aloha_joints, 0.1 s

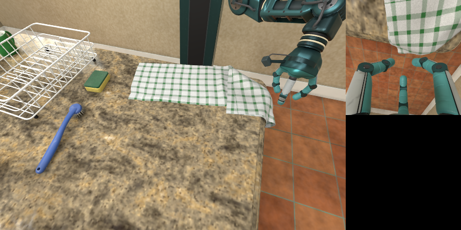R joints -53 52 56 -38 -90 -111, 488 432 67, 5 6 -100, -94 34 -3, 46, tips 0 -31 153, 27 16 152, -27 16 152. Torso joints 712. Camera 988 247 498, -57 -24 -79, -34 94 -4
[-0.930, 0.903, 0.981, -0.668, -1.562, -1.941, 0.31, 0.000, -0.031, 0.153, 0.027, 0.016, 0.152, -0.027, 0.016, 0.152, 0.712]

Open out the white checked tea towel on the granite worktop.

[-0.849, 0.814, 1.222, -0.622, -1.623, -2.166, 0.31, 0.000, -0.032, 0.152, 0.027, 0.016, 0.152, -0.028, 0.016, 0.152, 0.712]
